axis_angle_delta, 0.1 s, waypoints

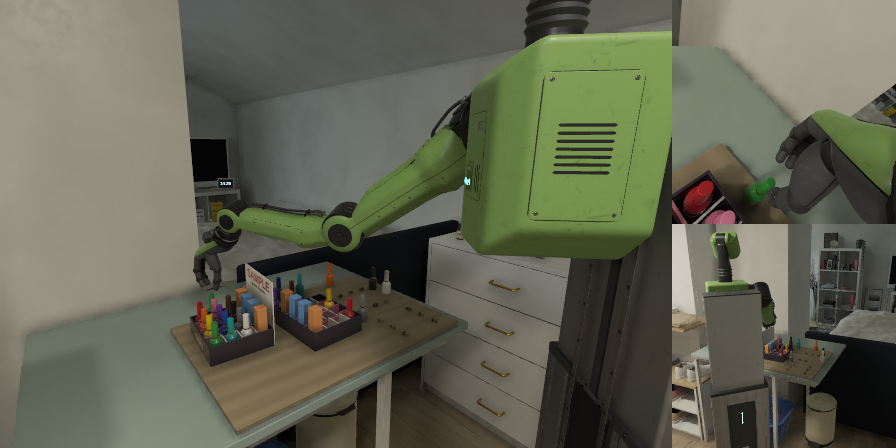R 697 -373 939, 0 0 -100, 87 -49 0, 31, tips 15 24 124, 23 70 125, 7 70 125, -10 40 66. Base. Camera 254 498 1310, 11 -97 -22, -99 -12 0

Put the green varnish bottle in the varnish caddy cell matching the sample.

position: 0.0 0.0 0.0; rotation: 0.53 -0.31 0.79 0.3; gripper: 3.1; thumb: 0.0 0.0 0.0; ring: 0.0 0.0 0.0
base: 0.0 0.0 0.0
